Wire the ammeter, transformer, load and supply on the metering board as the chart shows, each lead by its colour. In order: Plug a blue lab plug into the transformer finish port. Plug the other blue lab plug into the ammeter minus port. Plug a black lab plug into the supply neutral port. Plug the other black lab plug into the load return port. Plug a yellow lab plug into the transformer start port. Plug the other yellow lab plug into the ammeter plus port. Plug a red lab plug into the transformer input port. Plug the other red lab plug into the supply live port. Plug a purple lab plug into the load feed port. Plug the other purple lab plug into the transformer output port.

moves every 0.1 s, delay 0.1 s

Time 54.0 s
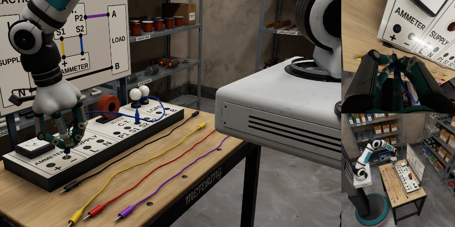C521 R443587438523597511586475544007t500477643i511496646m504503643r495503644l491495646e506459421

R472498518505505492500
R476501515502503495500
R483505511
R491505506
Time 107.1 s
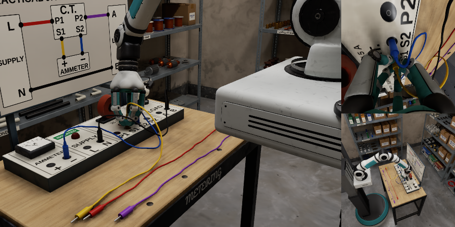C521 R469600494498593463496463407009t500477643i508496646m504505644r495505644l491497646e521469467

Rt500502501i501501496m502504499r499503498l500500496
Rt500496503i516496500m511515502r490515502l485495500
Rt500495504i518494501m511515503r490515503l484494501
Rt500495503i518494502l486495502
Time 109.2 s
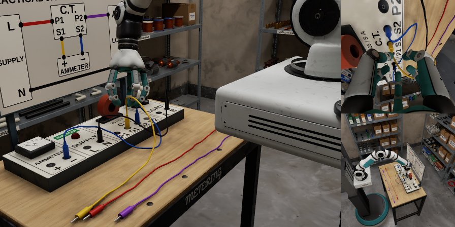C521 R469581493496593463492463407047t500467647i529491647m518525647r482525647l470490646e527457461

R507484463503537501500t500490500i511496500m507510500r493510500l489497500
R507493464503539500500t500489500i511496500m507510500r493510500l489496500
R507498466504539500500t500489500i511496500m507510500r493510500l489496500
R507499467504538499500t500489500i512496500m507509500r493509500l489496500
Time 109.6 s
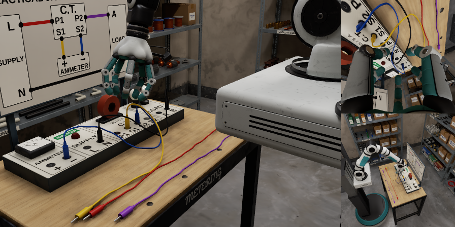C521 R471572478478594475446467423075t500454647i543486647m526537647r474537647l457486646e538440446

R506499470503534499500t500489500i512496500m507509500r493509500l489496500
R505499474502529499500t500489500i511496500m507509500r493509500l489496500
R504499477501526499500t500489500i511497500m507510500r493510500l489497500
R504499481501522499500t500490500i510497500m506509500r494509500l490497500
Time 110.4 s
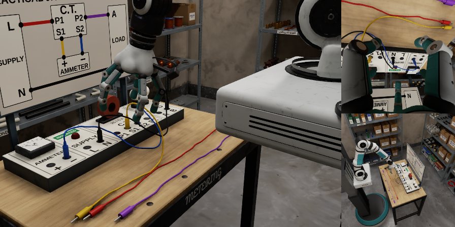C521 R475572458473596505404474486122t500431647i566479647m540556647r460556647l435479647e547431427

R503500486500517498500
R503500486500516498500
R503499486501516499500
R503499486501517499500
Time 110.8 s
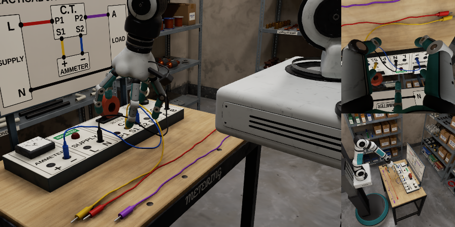C521 R476572452478597512403476511123t500430647i566479647m541556647r459556647l434479647e548431423

R502500484500519498500
R502501481500523498500
R502502479500525498500
R502502476499528497500
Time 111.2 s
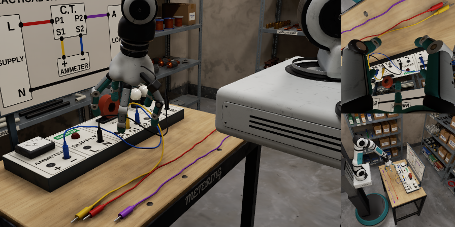C521 R477573443486597520412479543123t500430647i566479647m541556647r459556647l434479647e545431418

R501504472499534497500
R499506468499539497500
R498507467498540496500
R498508469497540496500
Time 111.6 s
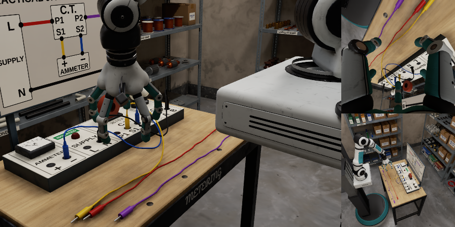C521 R477575432500597523440482578123t500430647i566479647m541556647r459556647l434479647e539433415

R498509469497540497500
R497510469497539498500
R497510470496539499500
R497513470495539499500
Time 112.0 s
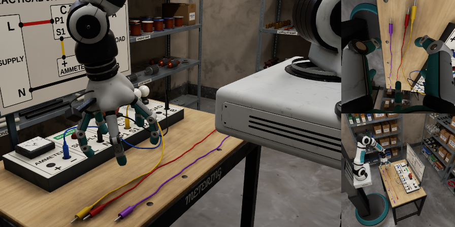C521 R476579418517598514495487599123t500430647i566479647m541556647r459556647l434479647e529438411

R497519468495539499500
R498526471496532500500
R499533478498520500500
R500534486499509501500
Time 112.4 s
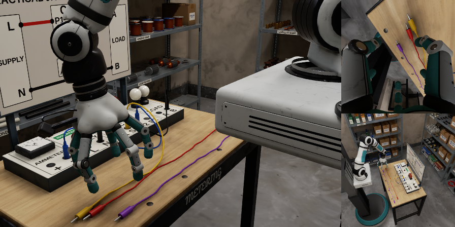C521 R475588403522598497549492587123t500430647i566479647m541556647r459556647l434479647e521444409

R501529494499503501500
R502522499
R501517501
R501514500
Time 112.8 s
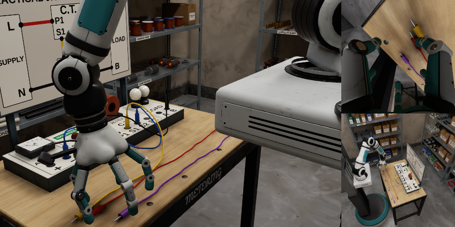C521 R475601399522597494556492582123t500430647i566479647m541556647r459556647l434479647e512452408

R501511500
R501507501
R500503502
R498501502
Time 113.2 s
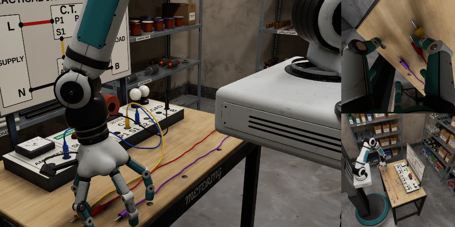C521 R474607400521598494556493582123t500430647i566479647m541556647r459556647l434479647e509455407

R496501504
R494501506
R493501507
R493500506
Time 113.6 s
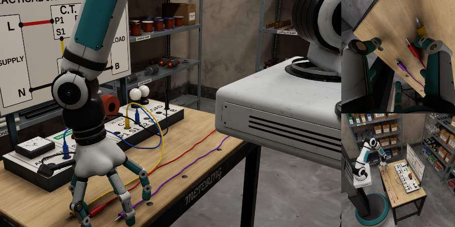C521 R472607401521598494556493583123t500430647i565479647m541556647r459556647l434479647e508456408

R494500505
R495497504t500506500i498501500m499498500r501498500l503501500
R498491502t500509500i494502500m497495500r503496500l506502500
R500486501t500512500i491503500m495492500r505493500l509503500
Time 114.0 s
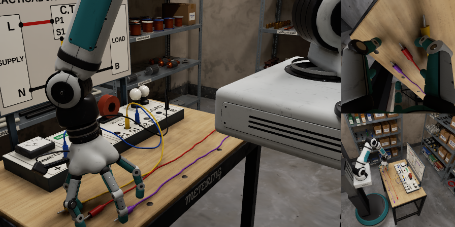C521 R469607403521598494556493582122t500432647i565479647m540556647r460556647l435479647e507458410

R498484502500500501500i489503500m494491500r506491500l510503500
R495484503500499502500t500505500i489504500m493491500r506491500l511504500
R492487505500499504500t500503500i489504500m493491500r506491500l511504500
R489491506500498506500t500504500i489504500m493491500r507491500l511504500
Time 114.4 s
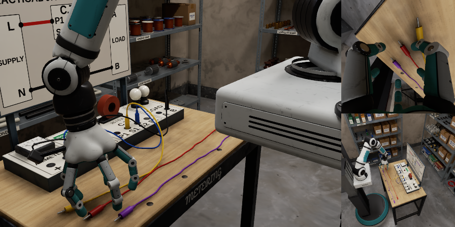C521 R467601404520598494556494583099t500443647i554482647m534546647r466547647l446482647e510454410

R488495507500498507500t500506500i489503500m493491500r507491500l511504500
R487497508500498507500t500509500i489503500m493490500r507491500l511503500
R487499508500498507500t500510500i489504500m493490500r507490500l512503500
R486501507500498508500t500511500i493502500m493491500r507490500l510503500
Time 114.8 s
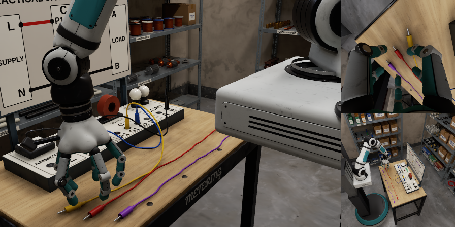C521 R461599407511599494554499584077t500450647i541486647m526536647r474537647l459487647e512452412

R487502507500498507500t500511500i494502500m497496500r504495500l505502500
R488501507500499506500i496501500m497496500r503496500l504501500
R489501506500499506500t500506498i490503497m494492497r506492497l509503497
R492502505500499504500t500502500i498501500m499499500r501498500l501500500
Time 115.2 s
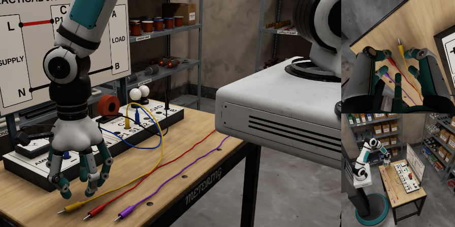C521 R454600410501600494551505586055t500463647i533489647m520528647r480528647l468489647e511452414

R496503503500499502500t500501500i499500500m500499500r500499500l500501500
R498502502t500506499i494502498m497495498r504495498l506502498
R500500501500500501500t500502500i502500500m501501500r499501500l498500500
Rl497499501
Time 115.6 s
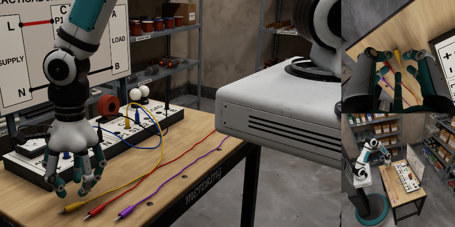C521 R451601412497600494550507586046t500467646i528491646m517524646r482524646l472491646e510454414

Rr497504501
Ri502499501l498499501
R501499500500503500500
R502499499500509500500
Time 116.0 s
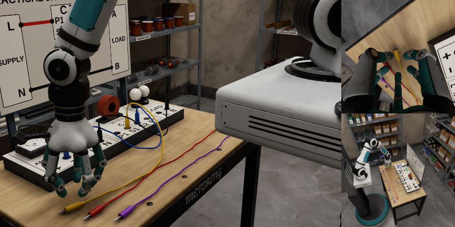C521 R451601412496600494550507586048t500468646i531490646m519525646r481526646l469490647e510454414

R503499499500515500500
R503499499500519500500
R502499498500519500500
R502499498500515500500
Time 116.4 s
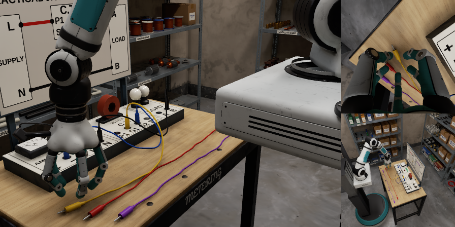C521 R452601412495600495567507574048t500468646i531490647m519526646r481526646l469490647e510453414

R502498499500509500500
R501498500500504501500
R501499500
hold
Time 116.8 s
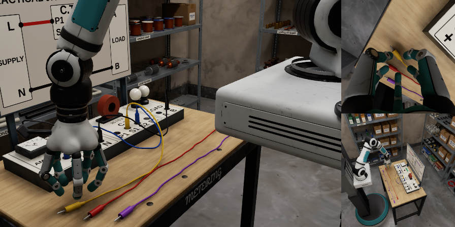C521 R452601411494600496578507562048t500468646i531490647m519526646r481526646l469490647e511453413

hold
R501508500
R501516500500499500500
R501517500
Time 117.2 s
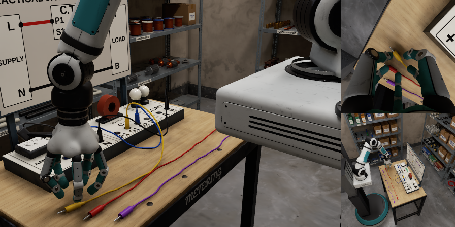C521 R452604411494600496578507563048t500468646i531490647m519526646r481526646l469490647e510454413

R501515500
R502512500
R502509500
R501506500
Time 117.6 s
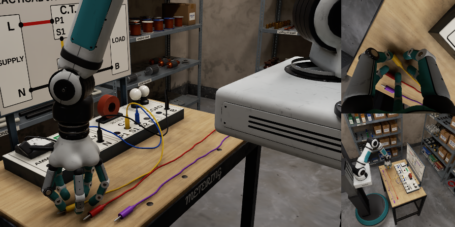C521 R452610411494600496577507563048t500468646i531490647m519526646r481526646l469490647e506459413

R501504500
hold
R502502500500500499500
hold
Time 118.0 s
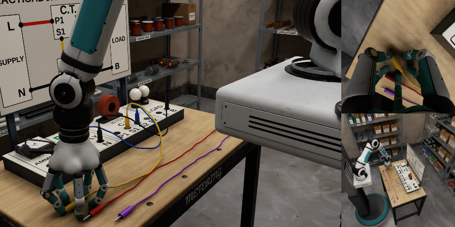C521 R451612411494600495577508563049t500466646i531490647m519526646r481526646l469490647e505460413

R503502501t500499500i496501500m498498500r502498500l503501500
Ri495502500m498497500r503496500l505502500
Ri495502500m497497500
Ri495502500m498497500r503497500l505502500
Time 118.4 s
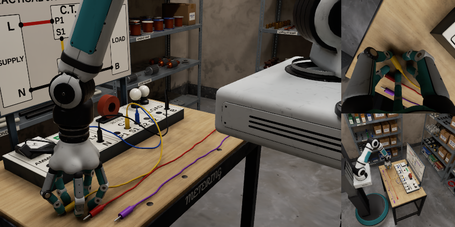C521 R451612411494600495577508563046t500465646i528491647m517524646r483524646l472491647e505460414

Rt500499500i495502500m498497500r503497500l505501500
Ri495502500m498497501r503496501l505501500
Ri494502500m498497501l505501500
R502501500t500499501i494501500m497496500r503496500l505502500
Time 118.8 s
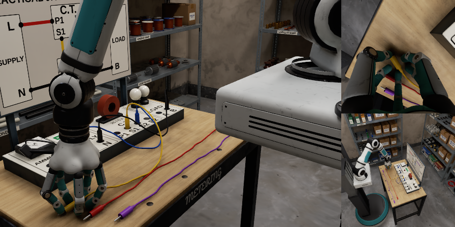C521 R452612411494600495577508563041t500464646i522493647m515520647r486520647l478493647e505460414

Ri494502500m496496500r503495500l505502500
Ri494502500m496496500r503495500l505502500
Ri494502499m497496500r503496500l506502500
Ri494502499m497495500r503495500l506502500
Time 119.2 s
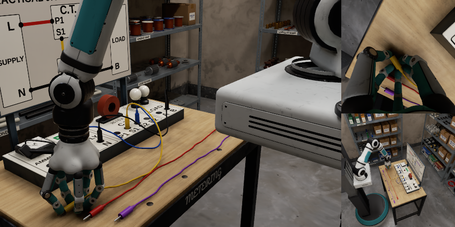C521 R451612411494600495577508563033t500464647i515495647m511516647r489515647l483495647e505460414

Ri494502500m497495500r504495500l506502500
Ri499500500m497495500r504495500l506502500
Rm496495500r501499500l501500499
Rt500503499i494502497m498497498r503497498l505502497
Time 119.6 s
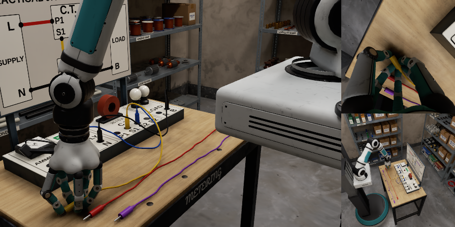C521 R452612411494600495577507563027t500463647i513496648m509511648r492511648l487496649e505460414

R501499500t500506498i489504495m495495495r505494495l509503494
R501495500
R502486500m496495496
R502476500
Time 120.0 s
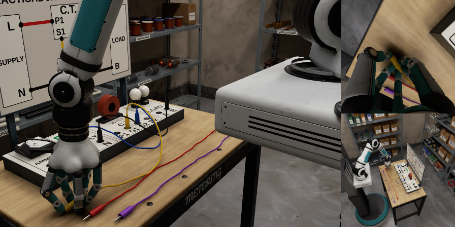C521 R452610411495600495577507563025t500465646i512496648m508511646r492510647l488496647e505459414

R502478500
R501489500
hold
hold
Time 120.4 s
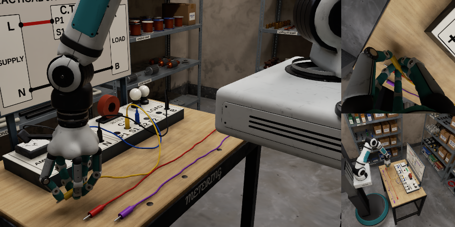C521 R452604411495600495577507563025t500465646i512496648m508511646r492510647l488496647e509454413

hold
R503485502t500510497i483505489m492489492r509488492l516506490
R504470505500501500500t500517493i473508480m486480484r515480484l526509482
R500456512502504497500t500523489i466510472m482475477r519474476l533511474
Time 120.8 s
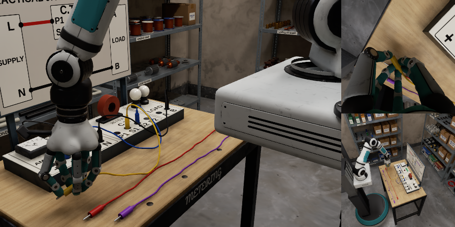C521 R452599411495600495577507563023t500466646i512497647m507510646r493510646l488496647e511453414

R494448519505508493500
R484449526507512489500l532510474
R477455533508514486500i471511476m485480481l529511476
R471467540508515485500
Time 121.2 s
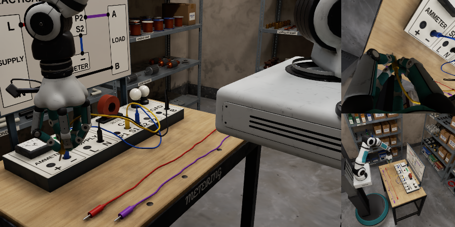C521 R447578421506600503585493552010t500474643i507496645m504505643r496505643l492496645e519446415

R469478543507515486500
R471493541506513487500
R475507536505512488500i471512475
R479516531504511489500
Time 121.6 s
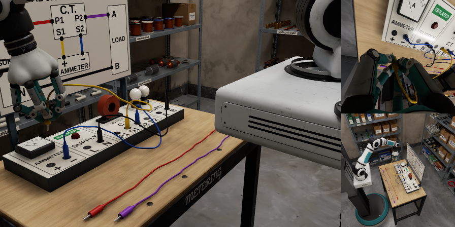C521 R434571438528596509590471531010t500474643i507495646m505505643r495505644l492496646e507458421

R485527523503507492500
R492535514502504495500
R498532506501502498500
R500523501
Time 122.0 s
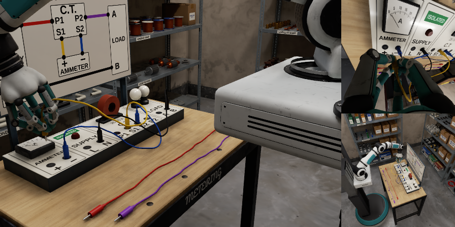C521 R428584447540591509589459521010t500474643i507495646m505505643r495505644l492496646e495479426

R501510500500500501500
hold
hold
hold
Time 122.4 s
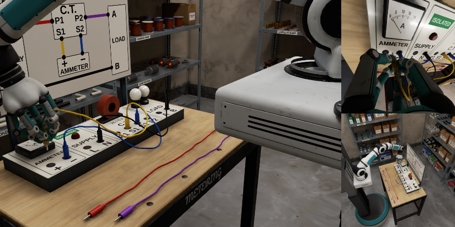C521 R428588447539592509589460520010t500474643i507495646m505505643r495505644l492496646e493483427

hold
hold
hold
hold
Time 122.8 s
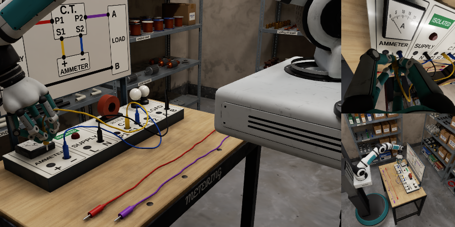C521 R428588447539592509589460521010t500474643i507495646m505505643r495505644l492496646e493483427

hold
hold
hold
hold
R503503495500500501500
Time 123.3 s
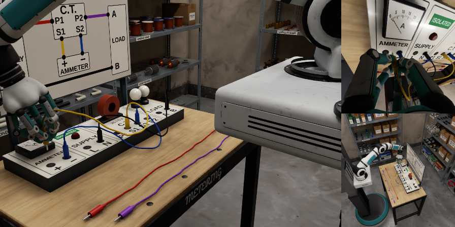C521 R428588447539592509589460521010t500474643i507495646m505505643r495505644l492496646e493483427

R504506490500500502500
R504508487500500503500
R504509487500500503500
R506508492
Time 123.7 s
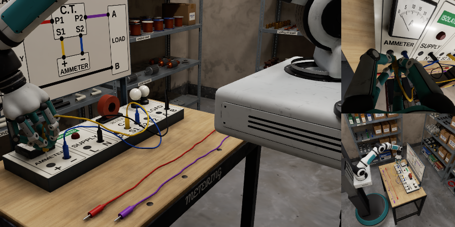C521 R429592443536593509590463521010t500474643i507495646m505505643r495505644l492496646e493481425

R507507496
R507506498
R507505498
R505504499
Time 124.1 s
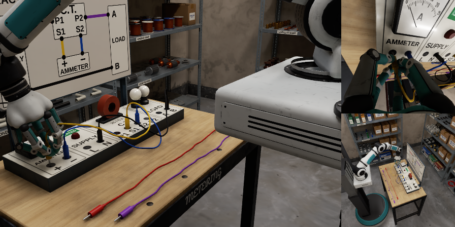C521 R431595441536593509591463521010t500474643i507495646m505505643r495505644l492496646e494480424

R502504500
hold
Rt500515493
R502500500
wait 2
